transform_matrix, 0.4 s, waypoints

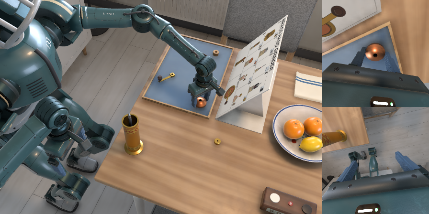R 340 -230 1020, 0 0 -100, 0 -100 0, 110. L 612 265 778, 0 0 -100, -62 -78 0, 53. Base. Camera 727 -552 1843, -20 56 -81, 94 33 0
right matrix: 1.000 0.000 0.000 0.340 0.000 -1.000 0.000 -0.230 0.000 0.000 -1.000 1.020; gripper: 0.110
left matrix: 0.783 -0.621 0.002 0.612 -0.621 -0.783 0.000 0.265 0.002 -0.001 -1.000 0.778; gripper: 0.053
base: 0.000 0.000 0.000

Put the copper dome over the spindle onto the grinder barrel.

right matrix: 1.000 0.000 0.000 0.340 0.000 -1.000 0.000 -0.230 0.000 0.000 -1.000 1.021
left matrix: 0.783 -0.622 0.003 0.610 -0.622 -0.783 0.001 0.260 0.002 -0.002 -1.000 0.836; gripper: 0.043
